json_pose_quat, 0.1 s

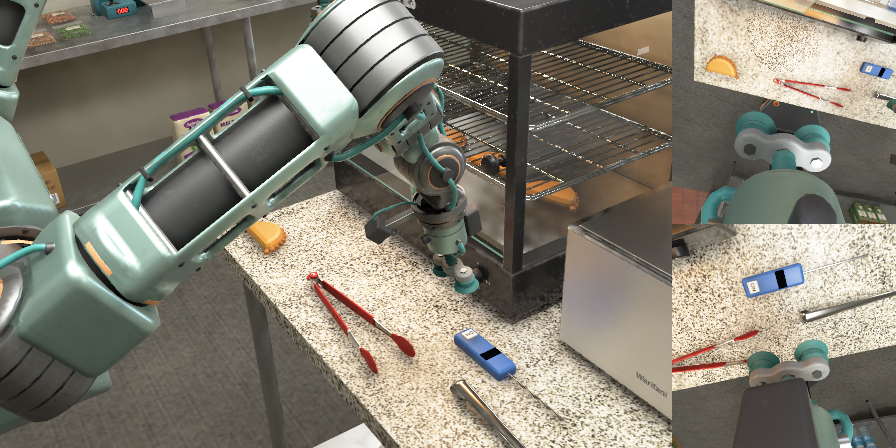R 592 -124 1058, 19 0 -98, 0 -100 0, 40. L 603 201 1328, 0 0 -100, 0 -100 0, 40. Camera 80 -806 1652, 39 77 -51, 87 -49 -9
{"right": {"position": [0.592, -0.124, 1.058], "rotation": [0.000, 0.995, 0.001, 0.098], "gripper": 0.040}, "left": {"position": [0.603, 0.201, 1.328], "rotation": [0.000, -1.000, 0.000, 0.000], "gripper": 0.040}}

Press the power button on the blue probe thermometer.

{"right": {"position": [0.614, -0.097, 1.015], "rotation": [-0.001, 0.992, 0.001, 0.125]}, "left": {"position": [0.602, 0.201, 1.328]}}
